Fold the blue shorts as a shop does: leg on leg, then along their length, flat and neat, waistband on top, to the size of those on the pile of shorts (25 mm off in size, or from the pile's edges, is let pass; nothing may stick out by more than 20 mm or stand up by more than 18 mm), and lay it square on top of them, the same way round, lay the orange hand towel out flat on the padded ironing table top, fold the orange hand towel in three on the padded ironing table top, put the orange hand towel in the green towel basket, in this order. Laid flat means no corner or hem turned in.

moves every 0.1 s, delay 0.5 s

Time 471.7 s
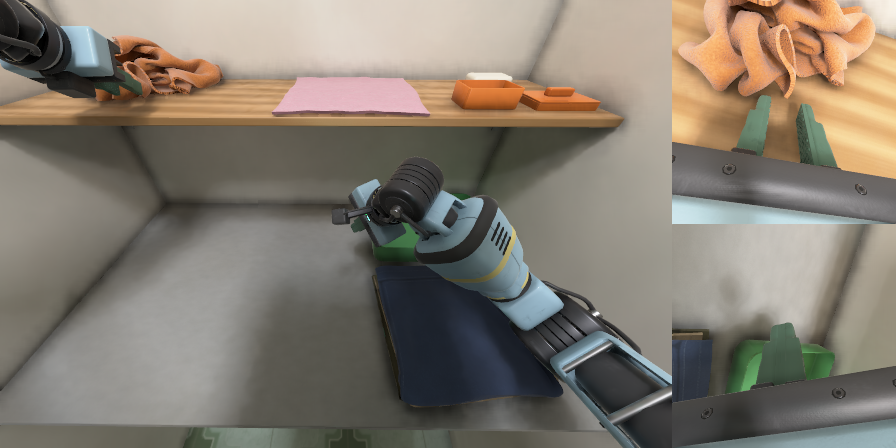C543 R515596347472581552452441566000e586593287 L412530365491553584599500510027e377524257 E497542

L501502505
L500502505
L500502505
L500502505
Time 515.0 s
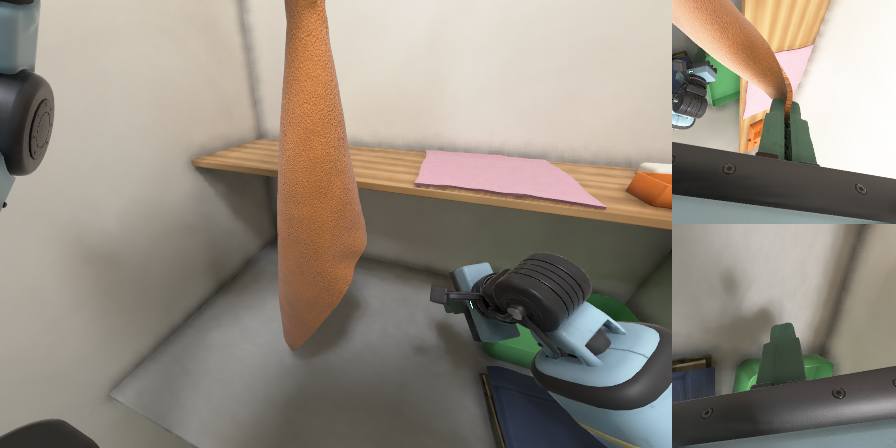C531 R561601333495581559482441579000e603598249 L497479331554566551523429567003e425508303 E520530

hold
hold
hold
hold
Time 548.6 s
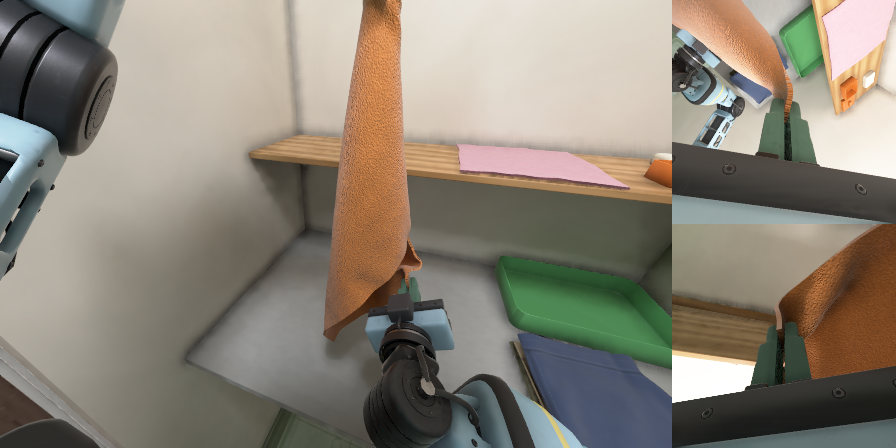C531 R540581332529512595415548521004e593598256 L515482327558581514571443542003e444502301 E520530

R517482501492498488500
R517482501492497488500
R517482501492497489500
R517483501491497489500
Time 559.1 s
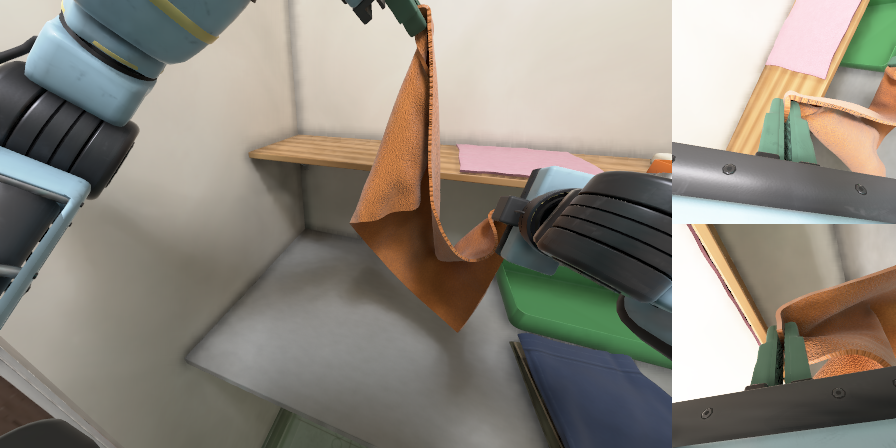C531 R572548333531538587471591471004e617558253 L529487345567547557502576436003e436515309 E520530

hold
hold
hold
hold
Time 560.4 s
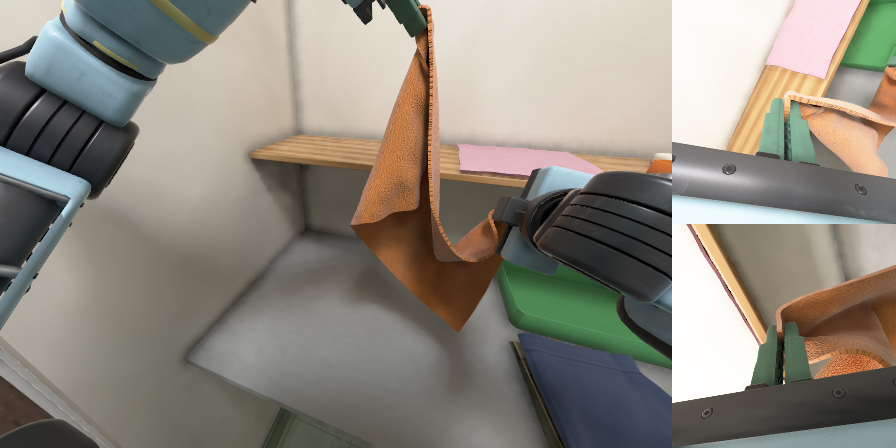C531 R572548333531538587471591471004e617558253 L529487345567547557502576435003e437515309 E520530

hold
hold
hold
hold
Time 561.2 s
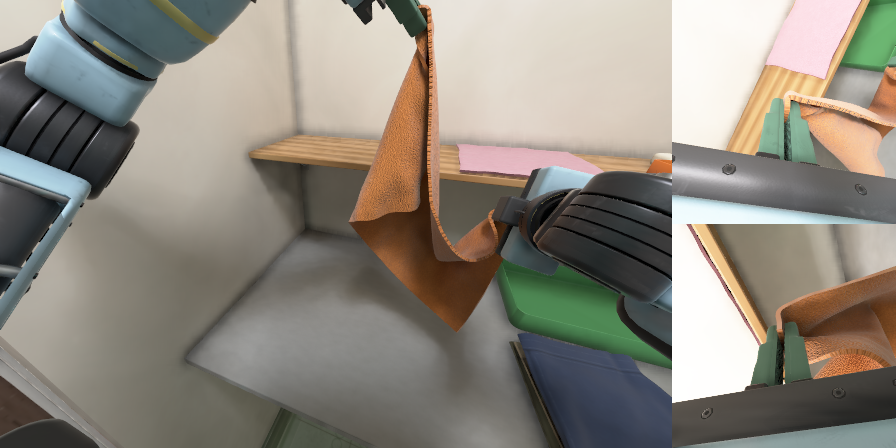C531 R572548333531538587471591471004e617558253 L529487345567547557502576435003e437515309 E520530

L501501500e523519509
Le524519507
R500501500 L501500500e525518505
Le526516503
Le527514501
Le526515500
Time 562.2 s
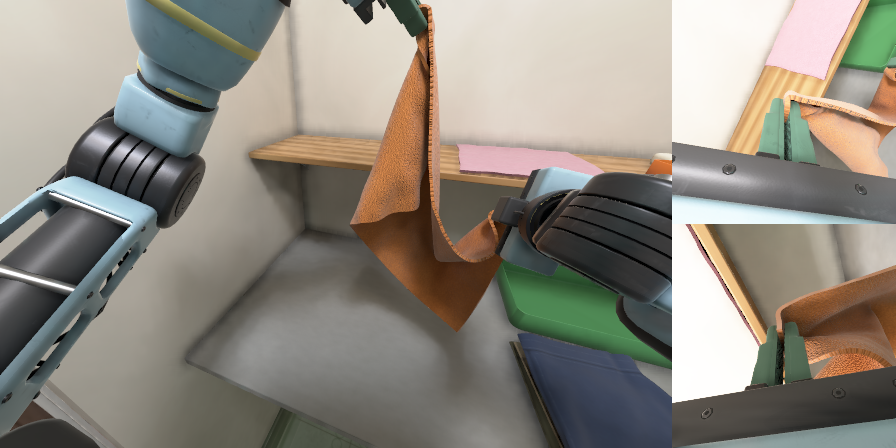C531 R572548333531538587471591471004e617559253 L529487345568547557502576435003e454529314 E520530

Re501498499 L500500499501500501500e528508491
Le524504491
hold
L501501501500499500500
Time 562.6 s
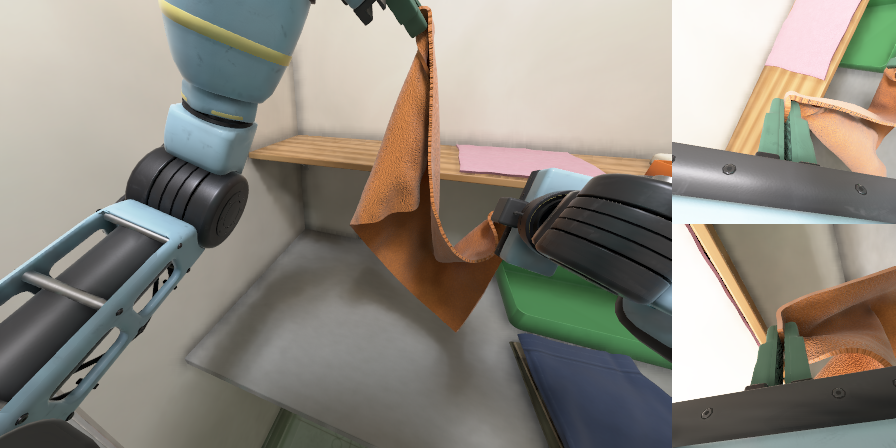C531 R572548333531538587471591471004e617558253 L529487345568547557502576435003e466534312 E520530

hold
hold
hold
hold
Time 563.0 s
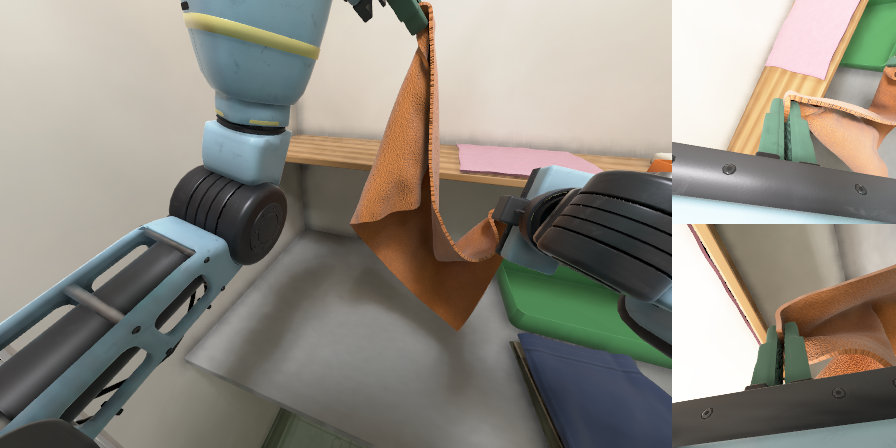C531 R572548333531538587471591471004e617558253 L529487345567547557501576435003e475537309 E520530

hold
hold
hold
hold
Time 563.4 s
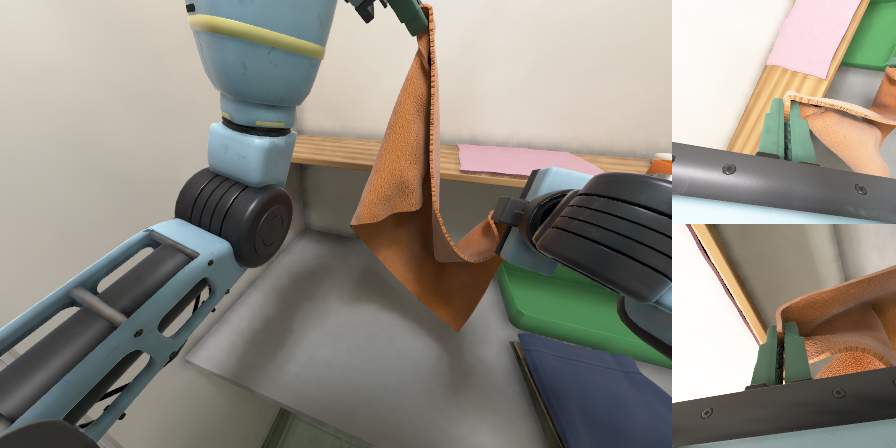C531 R572548333531538587471591471004e617558253 L529487345567547558502576436003e476537309 E520530

hold
hold
hold
hold
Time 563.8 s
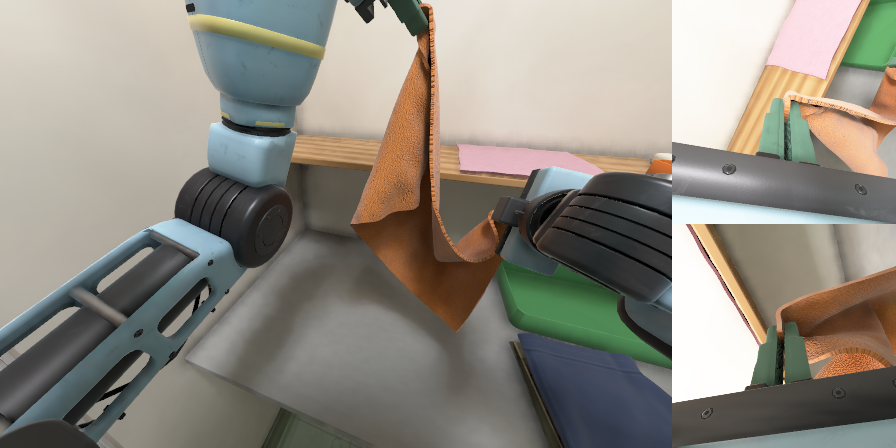C531 R572548333531538587471591471004e617558253 L529487345567547558502576436003e475536309 E520530

R501500500 L495503503501500500500
R502500501500500499500 L491506506502500501500e490507506
R503500501 L489508508e482508509
R504500501500499499500 L488508508502500501500e478507510
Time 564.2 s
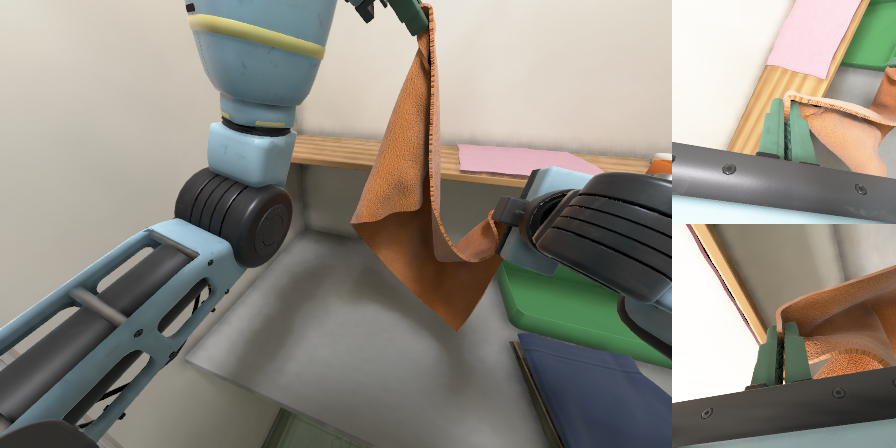C531 R572548333531538587471591471004e617558253 L529487345567547558502576436003e475536309 E520530

R504500501 L487510508502500501500e477508510
R505500501500500499500 L487511509502500501500e478508509
R505500501499500499500 L486511510502500502500e476508508
R504499501499499499500 L485512510502500502500e476508507
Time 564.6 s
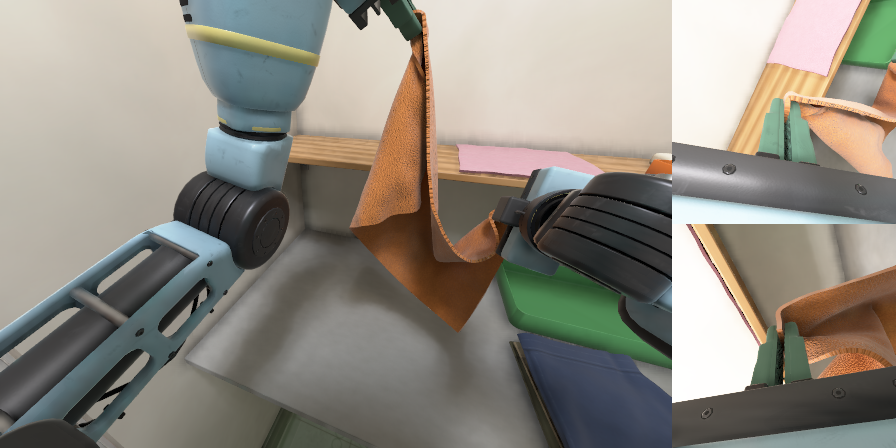C531 R572548334531537587472592471004e618558253 L527489347566546559501578437003e471539312 E520530

R505500502500499498500 L485514511503500501500e474511507
R506501502 L485514511503500501500e473511506
R506501501499500499500 L484516511503500502500e469509506
R506499501499499499500 L484515510503500502500e470509504
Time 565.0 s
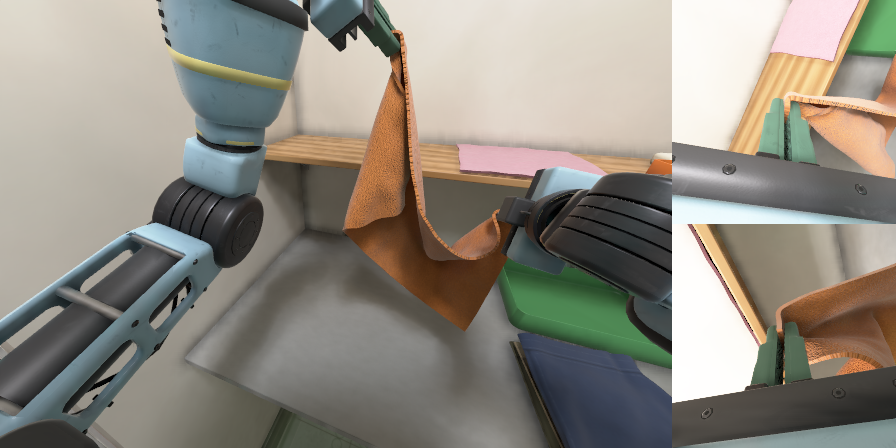C531 R575548334531537587474592470004e619558251 L521493351565546560501579439003e461542316 E520530

R506500501 L483517511503500502500e472512503
R506498502500500498500 L484516510503500501500e475513501
R506502502 L484520511503500502500e480518500
R507498502500499498500 L484518511503500502500
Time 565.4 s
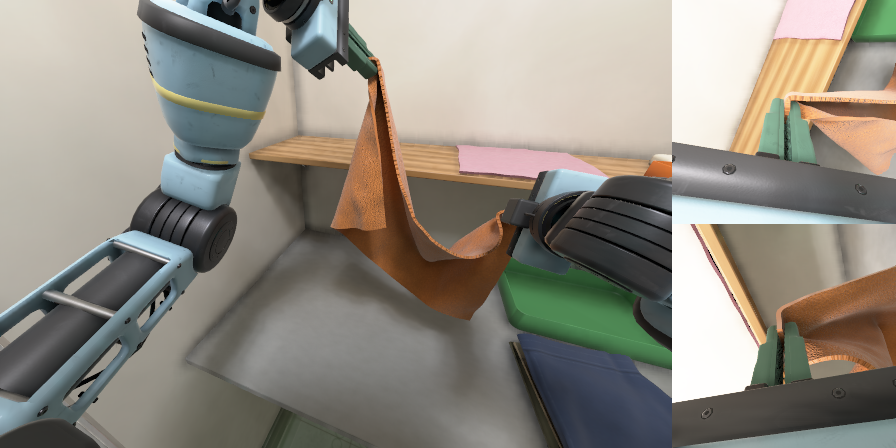C531 R577549335531537588476592470004e620558250 L514500356564545562499582443003e449547318 E520530

R507502501 L484521511503499502500
R506500501500499499500 L485519511504499502500
R506499502500499499500 L485519510503499502500
R506500502499500498500 L486520509503500502500
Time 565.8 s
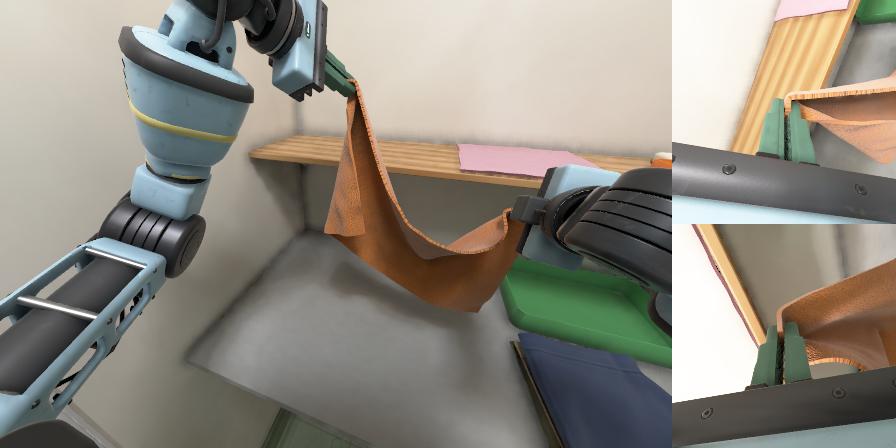C531 R579548335531537587478592468004e622557249 L507507360563543565497584447003e438553319 E520530

R506500501499500498500 L487521509503500502500
R506500502 L487521509503500501500
R496500500500500500500 L499500500500500500500
hold
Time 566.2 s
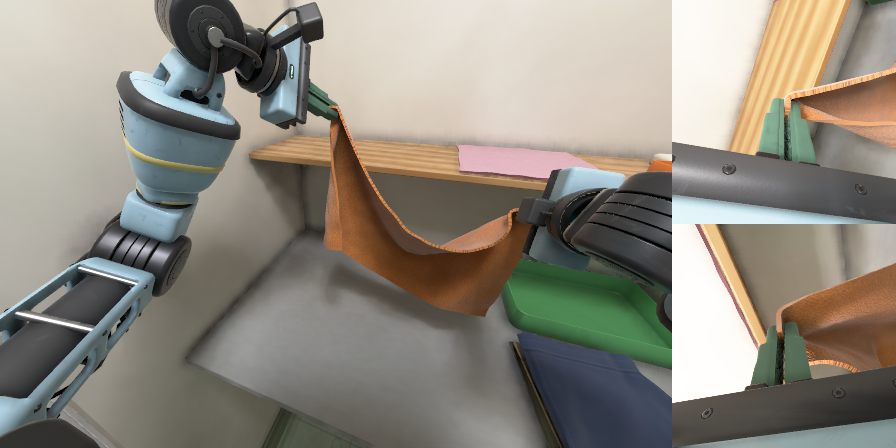C531 R582548336531537588480593468004e623558247 L500516365560542568494587451003e430561318 E520530

hold
hold
hold
hold
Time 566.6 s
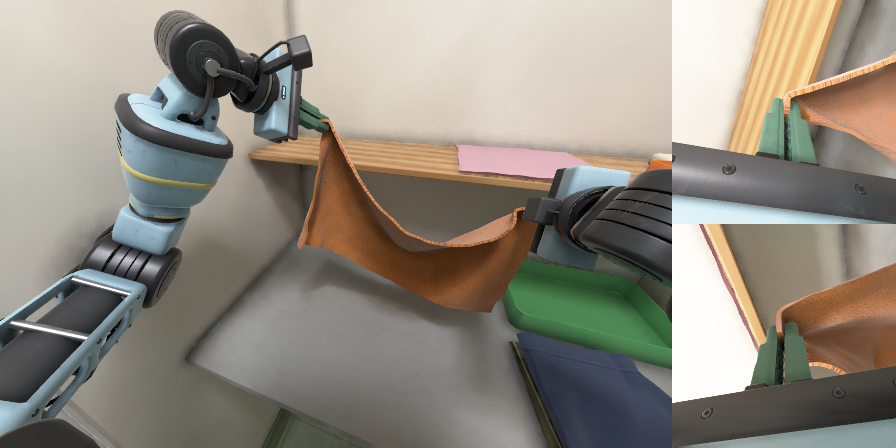C531 R585548337531537587482593467004e624558247 L498519367560542568493588452003e428564318 E520530

hold
hold
hold
hold
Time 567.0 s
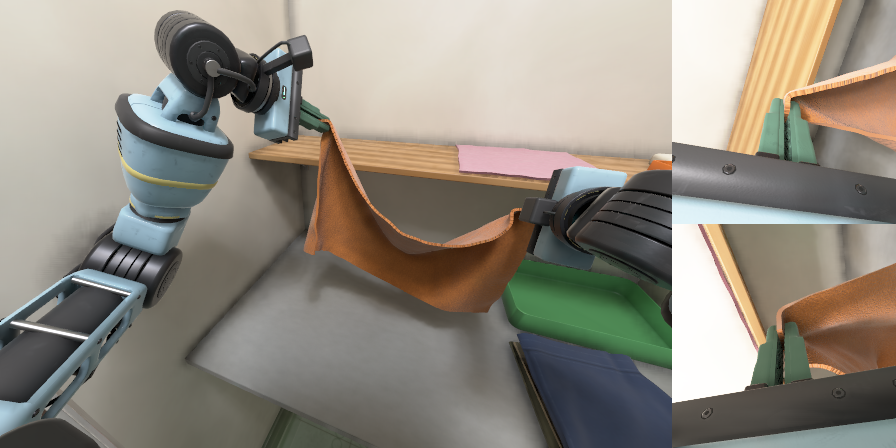C531 R583549337531537587482593467004e623558247 L498519367560542568493588452003e428564318 E520530

hold
hold
hold
hold
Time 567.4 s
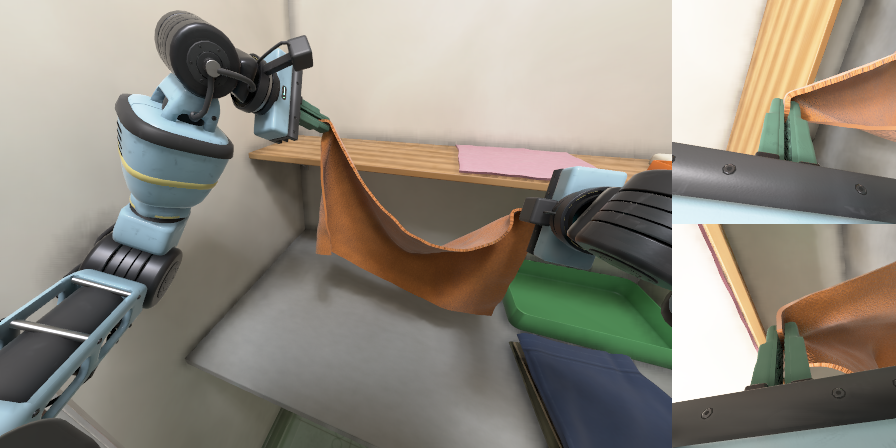C531 R583549337531537587482593467004e623558247 L498519367560542568493588452003e428564318 E520530

L500499500e513507501
Le526513501
Le531514500
L501500500501500500500e531512498
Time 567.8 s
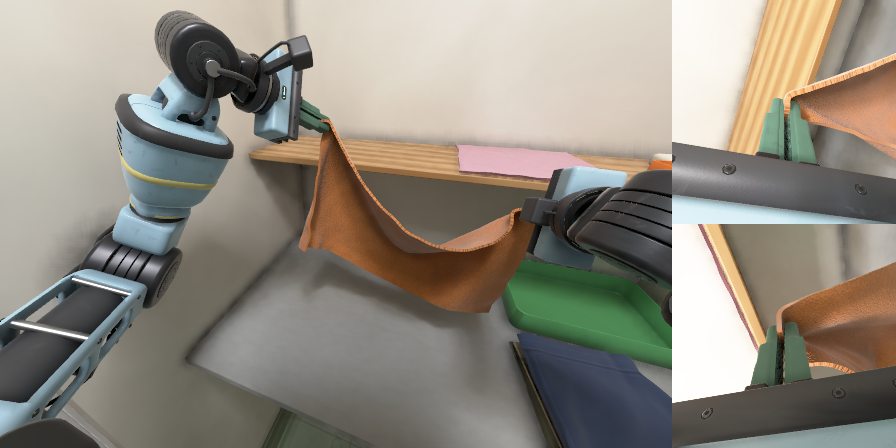C531 R583549337531537587482593467004e623558247 L498519367560542568493588452003e428564318 E520530

R500500500 Le531510497
Le531507497
L500500500e526505497
Le513501498
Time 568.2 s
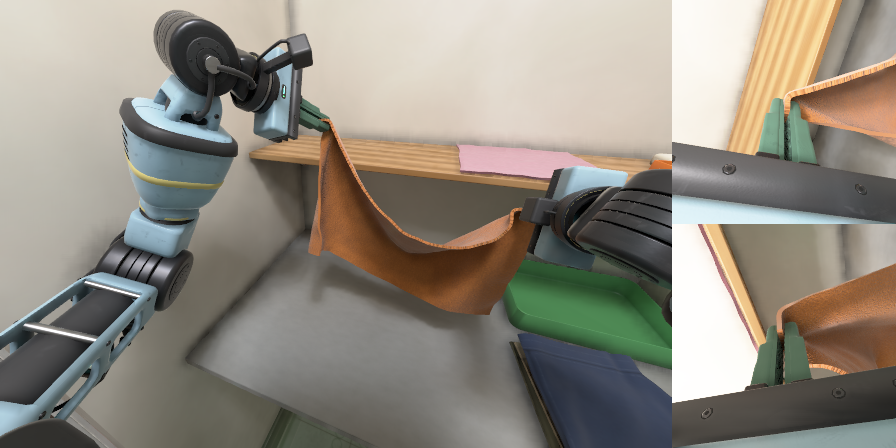C531 R583548336531537587482593467004e623558247 L498519366560541568494588452003e437568318 E520530

hold
hold
hold
hold
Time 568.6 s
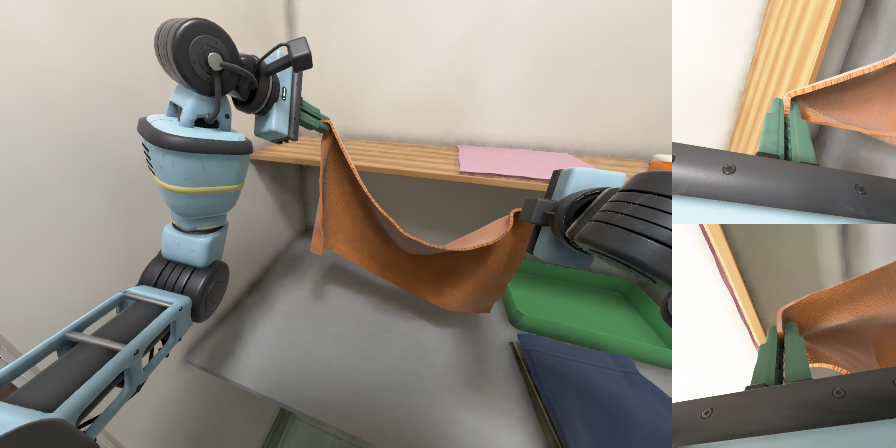C531 R583549337531537587482593467004e623558247 L498519367561541568493588453003e450572317 E520530

hold
hold
hold
hold
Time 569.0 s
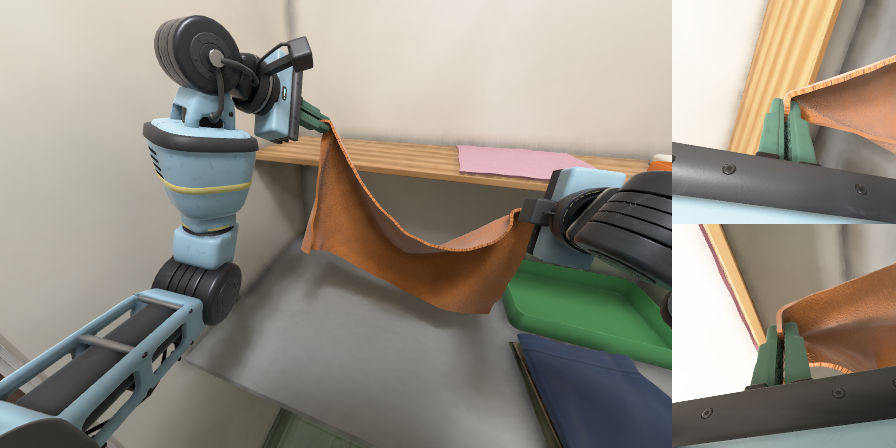C531 R583549337531537587482593467004e623558247 L498519367560541568494588453003e451572316 E520530

hold
hold
hold
hold
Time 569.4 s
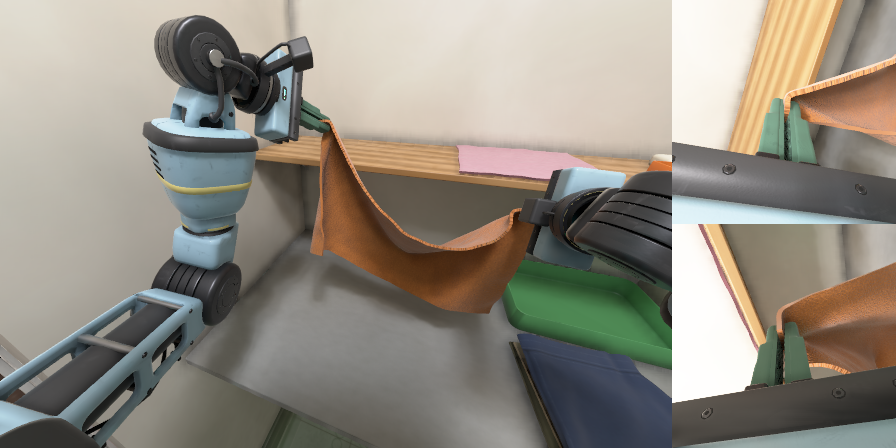C531 R583549337531537587482593467004e623558247 L498519367560541568494588453003e451572316 E520530

hold
R499500501 L499500501 B500499500
R497500501 L497500501 B500497500
R495500502 L494500502 B500494500
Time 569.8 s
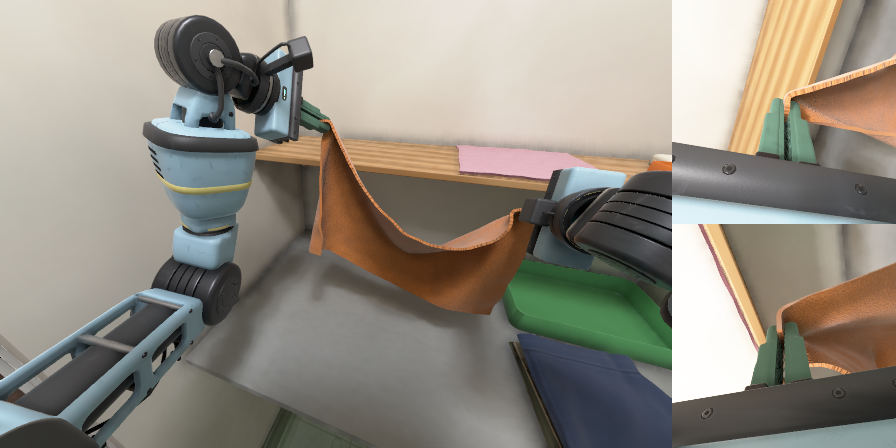C531 R583549337531537587482593467004e623558247 L498519367560541568494588453003e451572316 E520530

R493500502 L493500503 B500492500
R491500503 L492500503 B500490500
R489500504 L489500504 B500488500
R488500504 L487500505 B500487500
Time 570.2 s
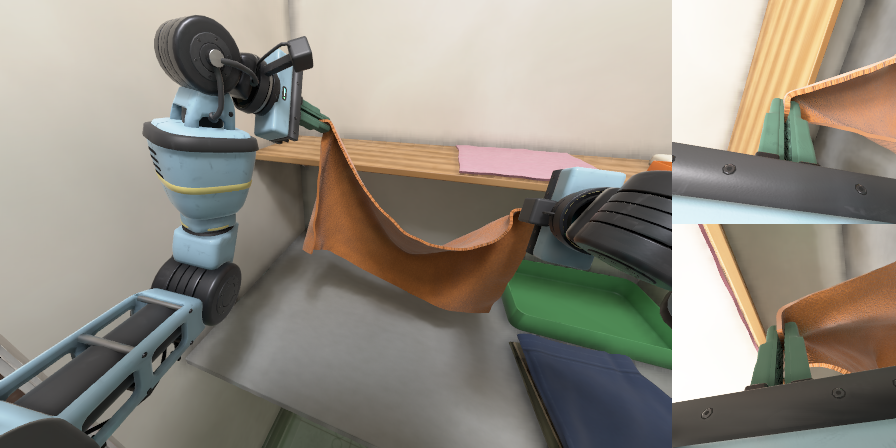C531 R583549337531537587482593467004e623558247 L498519367560541568494588453003e451572316 E520530

R487500504 L488500505 B500486500
R487500505 L487499505e496499501 B500485500
R486500505 L486499505 B500485501
R486499505 L487500505 B500485501
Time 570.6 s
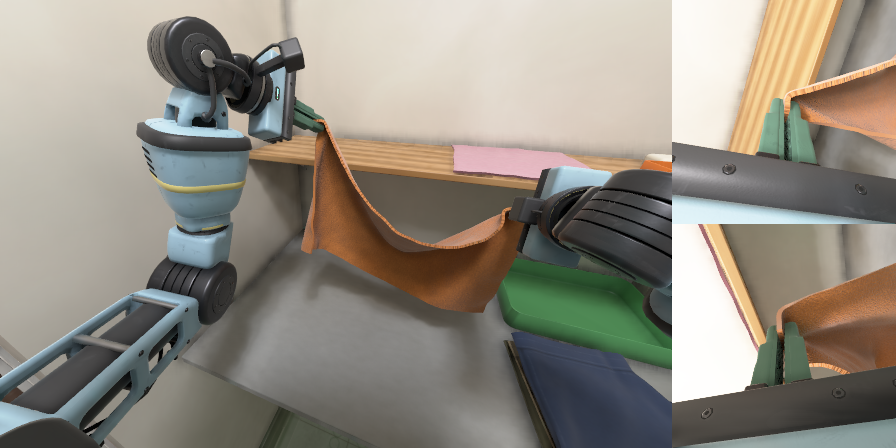C531 R580549338531537587482593467004e621558250 L494520368560541568494588453003e448572316 E520530

R486499505 L486500505 B500486500
R487500504 L487500505 B500487500
R489500504 L488500504 B500488500
R490500504 L491500503 B500489500
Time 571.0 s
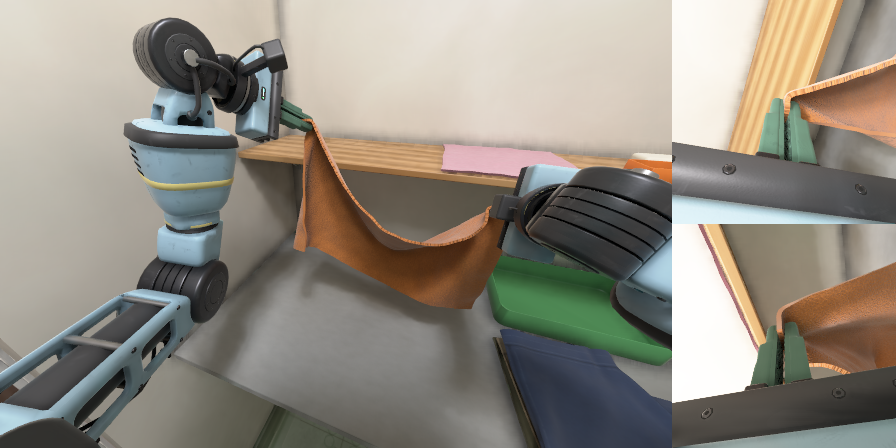C531 R574549340531537587482593467004e617557255 L488519370560541568494588453003e445572317 E520530

R492500503 L492500503 B500491500
R494500502 L493500503 B500493500
R496500501 L495500502 B500496500
hold
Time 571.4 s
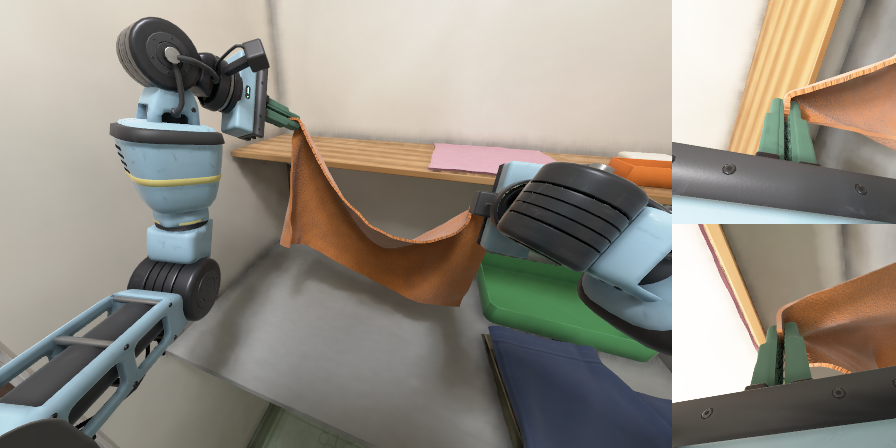C531 R568548342531537587482593467004e612556258 L482519372560541568494588453003e442571317 E520530

R498500500
hold
R500500500
hold
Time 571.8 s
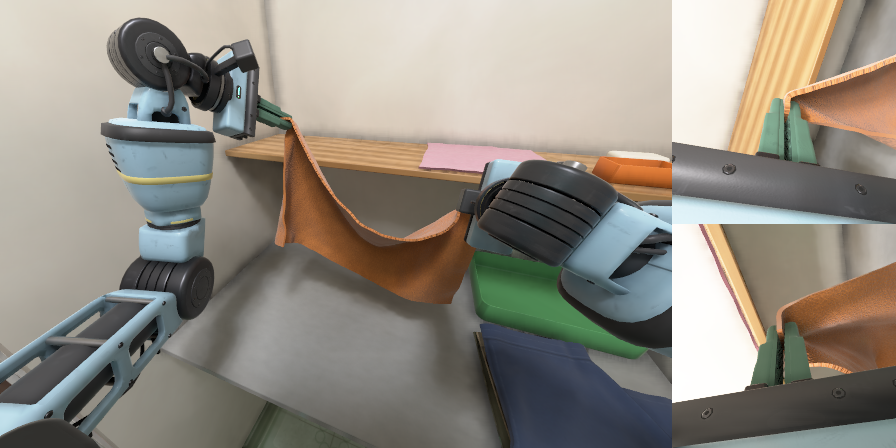C531 R565548343531537587482593467004e609556260 L479519374560541568494588453003e439571317 E520530

hold
hold
hold
hold
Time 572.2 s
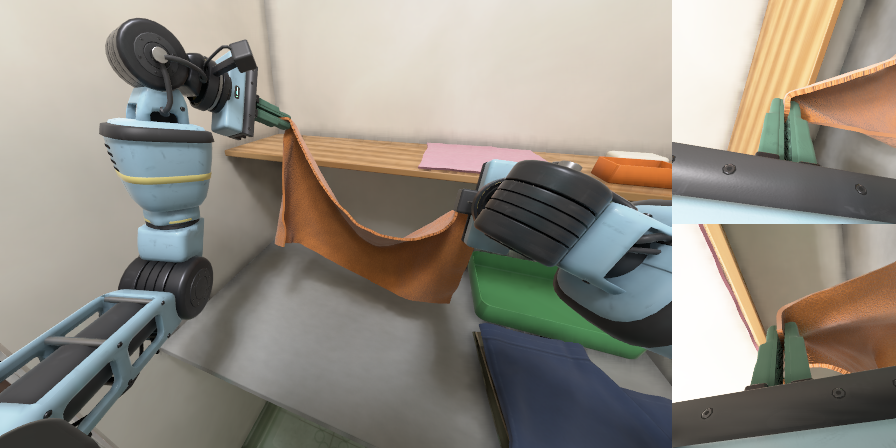C531 R564548343531537587482593467004e609556260 L479519374560541568494588453003e439571317 E520530

hold
hold
hold
hold
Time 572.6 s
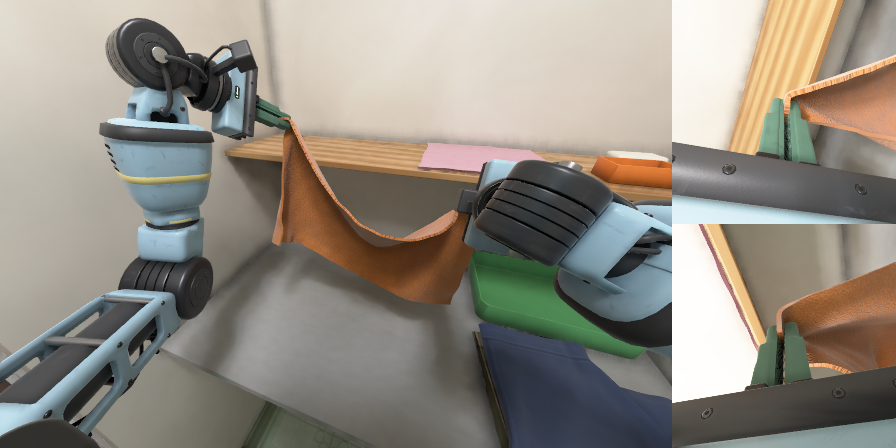C531 R564548343531537587482593467004e609556260 L479519374560541568494588453003e439571317 E520530

hold
R501500500 L500505501501500500500
R502500501 L499510502503500501500e489510497
R503501501501500499500 L499512503504500501500e481512496
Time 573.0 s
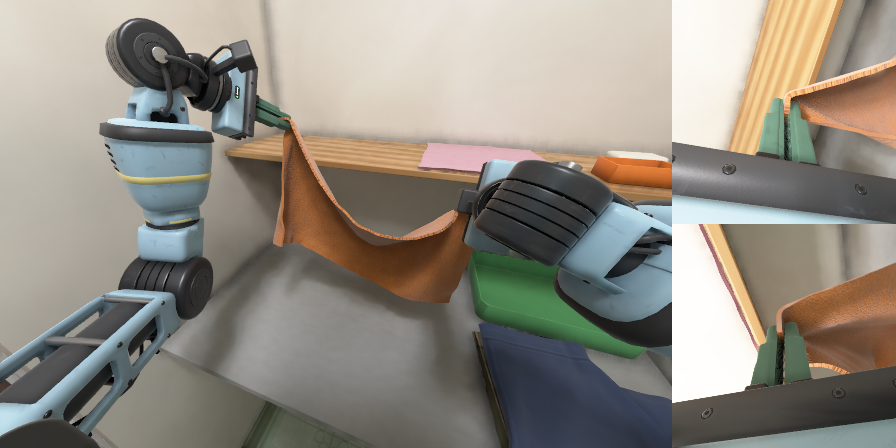C531 R564548343531537587482593467004e609556260 L479519374560541568493588453003e439571317 E520530

R503501501 L498513503504501501500e479512495
R504501501500499499500 L498515504504501501500e479514494
R505499502501499499500 L497516504505500501500e483515494
R505500502501500499500 L496517504505500502500e489518493
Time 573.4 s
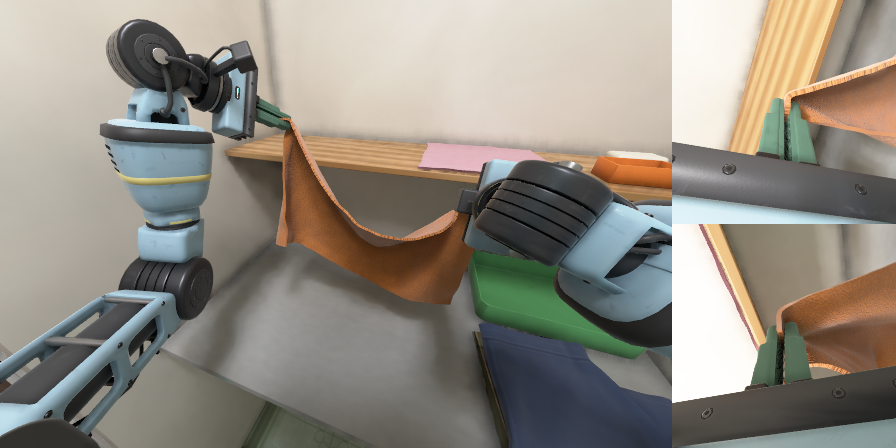C531 R565549343531537587482593467004e609556260 L479521374560541569493588454003e437574316 E520530

R504500501501500499500 L496516504505501502500
R504500501501500498500 L495517505505501501500
R505502502 L494518506505500501500
R505501502500499499500 L493517506504499501500
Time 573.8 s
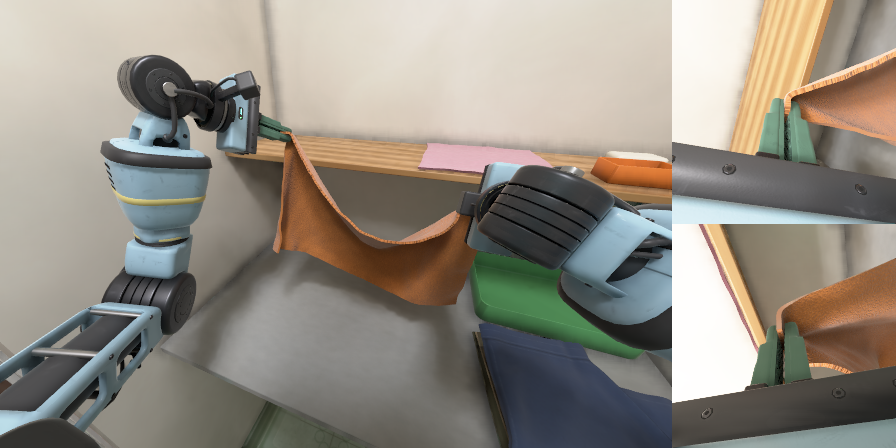C531 R566549344531536588483593467004e611557259 L478527376560537571491591459003e429580314 E520530

R505501502501499499500 L492517505
R505500501 L491516505502499500500
R504500501501500499500 L490515506e496513492
R504500502501500498500 L489514506501499500500
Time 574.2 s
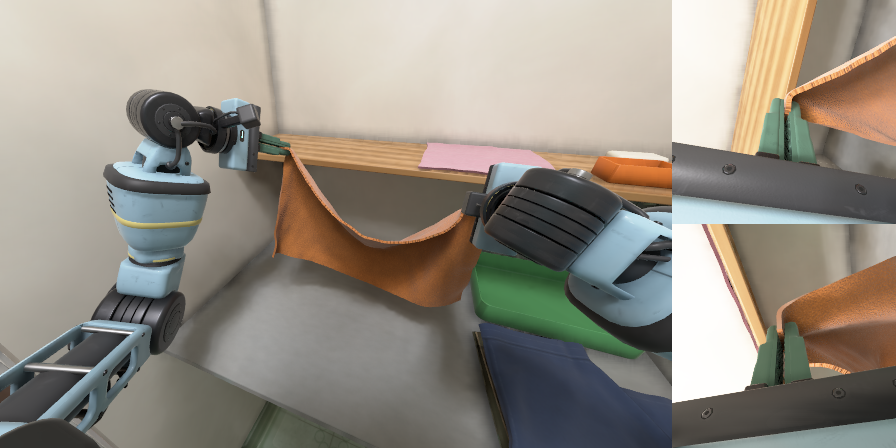C531 R568549345532534588486594469004e612557258 L476535378559533573489594467003e425587310 E520530

R505501502 L489513506
R504501501 L489512506500499500500
R503501501500499499500 L490510505
R503500501501499499500 L491509504501499500500
